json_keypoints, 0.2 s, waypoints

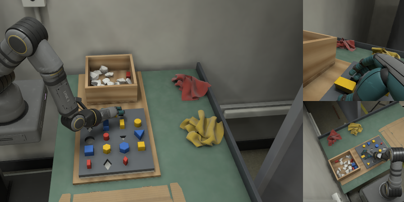R 443 3 52, 19 64 -75, 97 -2 23, 41, tips 12 12 104, 18 66 105, 4 66 105. Base. Camera 421 -851 897, 15 72 -67, 99 -16 5
{"arm": {"points": [420.8, -74.1, 141.6, 413.4, 3.1, 45.0, 473.1, 2.1, 59.1], "thumb": [12.3, 11.7, 104.5], "index": [18.1, 65.7, 105.3], "middle": [3.7, 65.6, 105.3]}, "base": [0.0, 0.0, 0.000]}

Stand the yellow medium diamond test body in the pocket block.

{"arm": {"points": [420.3, -75.3, 140.2, 419.6, 1.7, 44.8, 467.7, 0.4, 56.3], "thumb": [12.4, 18.3, 104.5], "index": [18.1, 60.7, 105.3], "middle": [3.7, 59.2, 105.3]}}
